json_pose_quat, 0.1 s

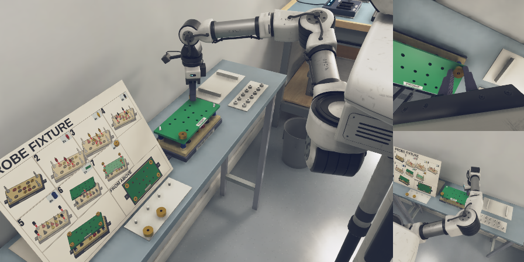R 736 -231 90, 0 0 -100, 57 -82 0, 23. Base. Camera 209 619 710, 41 -68 -61, -86 -51 -1
{"arm": {"position": [0.736, -0.231, 0.090], "rotation": [0.001, -0.955, -0.296, 0.001], "gripper": 0.023}, "base": [0.000, 0.000, 0.000]}

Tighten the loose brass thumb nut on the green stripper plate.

{"arm": {"position": [0.736, -0.230, 0.090], "rotation": [0.001, -0.954, -0.299, 0.001], "gripper": 0.035}}
